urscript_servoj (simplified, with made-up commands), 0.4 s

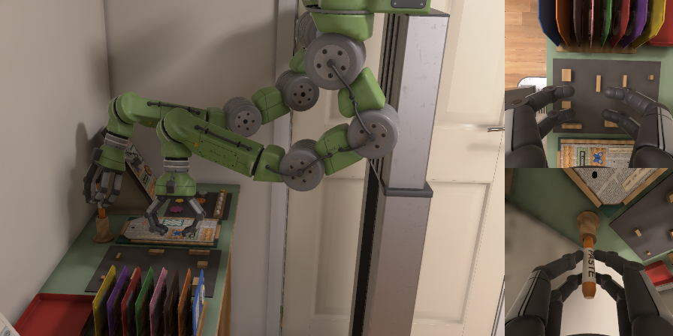R joints -17 21 34 49 41 -97 -88, 658 28 113, 30 30 -91, -70 71 0, 11, tips 18 -13 146, 18 14 146, -18 7 144, -18 -6 144. L joints -15 -33 76 63 106 142 -47, 425 186 104, 0 31 -95, 100 0 0, 37, tips 18 27 130, 18 -26 131, -18 -26 131, -18 26 131. Torso joints 732. Base. Camera 214 1317 727, 3 -93 -37, -100 -4 2
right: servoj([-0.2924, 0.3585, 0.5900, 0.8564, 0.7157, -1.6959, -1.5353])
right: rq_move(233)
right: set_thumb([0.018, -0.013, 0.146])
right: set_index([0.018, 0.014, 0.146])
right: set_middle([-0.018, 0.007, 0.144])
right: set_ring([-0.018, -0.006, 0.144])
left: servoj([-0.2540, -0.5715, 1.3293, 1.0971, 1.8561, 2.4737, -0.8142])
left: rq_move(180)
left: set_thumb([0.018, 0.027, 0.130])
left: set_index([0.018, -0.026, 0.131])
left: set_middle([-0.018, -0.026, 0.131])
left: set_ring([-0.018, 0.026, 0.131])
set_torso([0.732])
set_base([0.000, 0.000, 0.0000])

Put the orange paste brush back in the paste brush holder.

right: servoj([-0.2912, 0.3626, 0.5644, 0.8481, 0.7002, -1.6560, -1.5600])
right: rq_move(234)
right: set_thumb([0.018, -0.015, 0.146])
right: set_index([0.018, 0.015, 0.146])
right: set_middle([-0.018, 0.008, 0.144])
right: set_ring([-0.018, -0.007, 0.144])
left: set_thumb([0.018, 0.026, 0.130])
left: set_index([0.018, -0.027, 0.131])
left: set_middle([-0.018, -0.027, 0.131])
left: set_ring([-0.018, 0.027, 0.131])
set_base([0.000, 0.000, -0.0001])
